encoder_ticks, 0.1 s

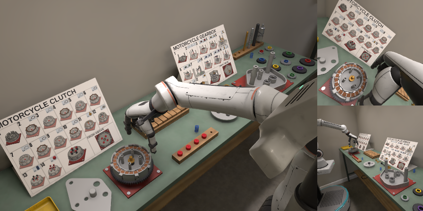R joints -29 -7 117 -12 41 -5, 507 271 989, -5 1 -100, 91 42 -4, 80, tips 22 -2 177, 21 137 178, 9 62 105, -14 57 94, -30 55 85. Torso joints 415. Base. Camera -196 434 1727, 74 -25 -63, -33 -95 -1
1719,1973,3377,1911,2513,1989,80,22,-2,177,21,137,178,9,62,105,-14,57,94,-30,55,85,415,0,0,2048

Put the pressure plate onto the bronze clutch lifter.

1810,1966,3385,2015,2516,1810,65,22,9,177,21,126,178,9,62,105,-14,57,94,-30,55,85,415,0,0,2048
